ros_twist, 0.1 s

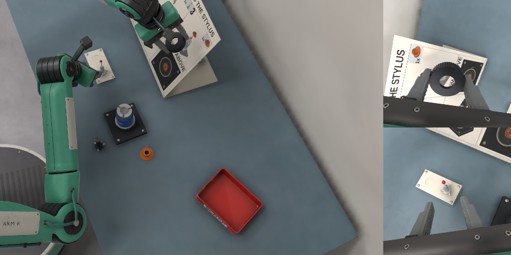R 494 156 107, 41 40 -82, 71 -71 0, 46. L 730 111 246, 50 -10 -86, -86 -20 -47, 54. Camera 483 -502 1232, 21 34 -92, 95 -28 11

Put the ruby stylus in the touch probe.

right_twist: {linear: {x: 0.092, y: 0.089, z: -0.107}, angular: {x: 0.00, y: 0.00, z: 0.00}}
right_gripper: {position: 0.046}
left_twist: {linear: {x: 0.000, y: 0.000, z: 0.000}, angular: {x: 0.00, y: 0.00, z: 0.00}}
left_gripper: {position: 0.046}
